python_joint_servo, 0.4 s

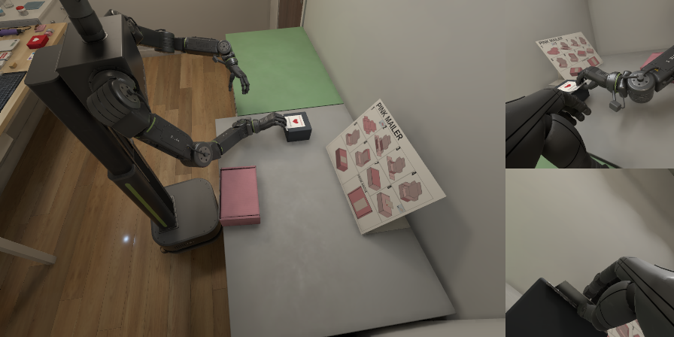R joints 26 7 -54 59 -87 -57 117, 636 -76 82, 87 -16 -47, 47 -8 88, 0, tips 13 35 103, 18 44 104, 3 45 104, -10 45 102, -23 45 92. L joints 32 48 -43 88 107 -58 -34, 483 160 127, -27 -46 -85, -62 75 -21, 74, tips 12 4 104, 17 -83 105, 3 -82 105, -11 -83 102, -23 -82 89. Torso joints 841. Base. Camera 278 -786 867, 15 54 -83, 95 -31 -3
right.servo_j([0.462, 0.115, -0.936, 1.036, -1.519, -1.000, 2.045])
right.gripper.move(0.000)
right.move_thumb(0.013, 0.035, 0.103)
right.move_index(0.018, 0.044, 0.104)
right.move_middle(0.003, 0.045, 0.104)
right.move_ring(-0.010, 0.045, 0.102)
right.move_little(-0.023, 0.045, 0.092)
left.servo_j([0.562, 0.834, -0.755, 1.543, 1.870, -1.008, -0.602])
left.gripper.move(0.074)
left.move_thumb(0.012, 0.004, 0.104)
left.move_index(0.017, -0.083, 0.105)
left.move_middle(0.003, -0.082, 0.105)
left.move_ring(-0.011, -0.083, 0.102)
left.move_little(-0.023, -0.082, 0.089)
torso.move(0.841)
base.move(0.000, 0.000, 0.000)

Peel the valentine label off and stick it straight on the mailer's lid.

right.servo_j([0.421, 0.161, -0.862, 1.289, -1.381, -0.954, 1.789])
right.move_thumb(0.016, 0.058, 0.091)
right.move_index(0.017, 0.033, 0.099)
right.move_middle(0.004, 0.040, 0.102)
right.move_ring(-0.010, 0.041, 0.101)
right.move_little(-0.023, 0.044, 0.092)
left.servo_j([0.558, 0.838, -0.753, 1.551, 1.870, -1.005, -0.601])
left.gripper.move(0.073)
left.move_middle(0.003, -0.083, 0.105)
left.move_ring(-0.011, -0.082, 0.102)
left.move_little(-0.023, -0.083, 0.088)
